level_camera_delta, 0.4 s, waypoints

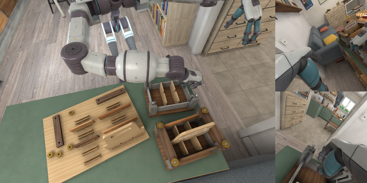R 247 680 420, 2 100 2, 99 -3 13, 20, tips 21 38 153, 34 78 155, 9 78 154. L 478 477 605, 1 100 0, -34 0 94, 119, tips 21 14 152, 30 -130 154, 6 -130 154. Camera 1523, -6 86 50, 100 7 0

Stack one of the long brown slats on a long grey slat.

R439427483500523500499t500500500i500500500m500500500 L500500500
